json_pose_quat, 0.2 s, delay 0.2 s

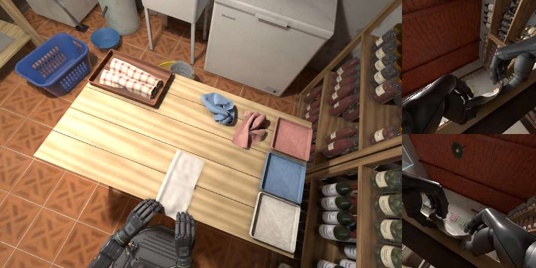R 371 -49 15, 87 38 -31, 28 12 95, 17, tips 15 29 125, 21 60 126, 4 62 125, -13 60 122, -27 64 109. L 372 48 15, 87 -38 -31, -28 14 -95, 22, tips 16 -26 124, 21 -62 125, 4 -64 125, -13 -61 122, -27 -65 109. Base. Camera 385 -48 858, 39 5 -92, 34 -93 9
{"right": {"position": [0.371, -0.049, 0.015], "rotation": [0.321, 0.445, 0.675, 0.493], "gripper": 0.017, "thumb": [0.015, 0.029, 0.125], "index": [0.021, 0.060, 0.126], "middle": [0.004, 0.062, 0.125], "ring": [-0.013, 0.060, 0.122], "little": [-0.027, 0.064, 0.109]}, "left": {"position": [0.372, 0.048, 0.015], "rotation": [0.323, -0.438, 0.682, -0.488], "gripper": 0.022, "thumb": [0.016, -0.026, 0.124], "index": [0.021, -0.062, 0.125], "middle": [0.004, -0.064, 0.125], "ring": [-0.013, -0.061, 0.122], "little": [-0.027, -0.065, 0.109]}, "base": [0.000, 0.000, 0.000]}

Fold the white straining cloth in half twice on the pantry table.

{"right": {"position": [0.372, -0.049, 0.015], "rotation": [0.321, 0.445, 0.674, 0.494], "gripper": 0.000, "thumb": [0.015, 0.038, 0.124], "index": [0.021, 0.049, 0.125], "middle": [0.004, 0.054, 0.126], "ring": [-0.013, 0.051, 0.122], "little": [-0.027, 0.056, 0.109]}, "left": {"gripper": 0.008, "thumb": [0.015, -0.033, 0.125], "index": [0.021, -0.053, 0.126], "middle": [0.004, -0.056, 0.125], "ring": [-0.013, -0.052, 0.122], "little": [-0.027, -0.057, 0.109]}}
